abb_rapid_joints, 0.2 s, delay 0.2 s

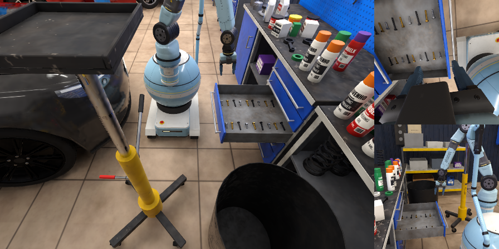R joints -61 21 2 138 -2 13 64, 367 401 351, 6 13 -99, 1 -99 -13, 69. Camera 1355 141 967, -65 0 -76, -1 100 1
MoveAbsJ [-61.0,21.3,1.8,137.6,-1.9,13.1,64.3], vmax, fine, tool0;
g_MoveTo 68.6;

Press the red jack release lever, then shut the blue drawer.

MoveAbsJ [-50.6,17.3,1.8,139.2,-4.1,9.4,56.1], vmax, fine, tool0;
g_MoveTo 56.5;
